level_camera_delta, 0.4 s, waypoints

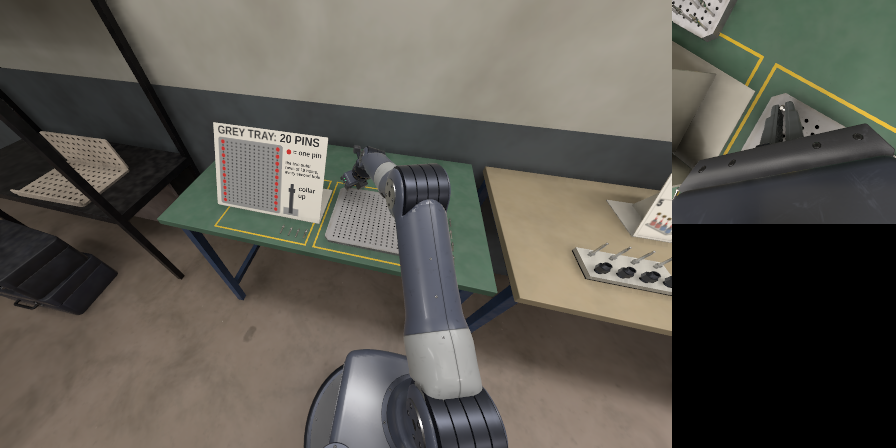R 52 619 722, -27 85 45, 85 0 52, 7. Base. Camera 665, 0 77 64, 100 0 0

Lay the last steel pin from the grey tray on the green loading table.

R500479500500500500498 B500500500
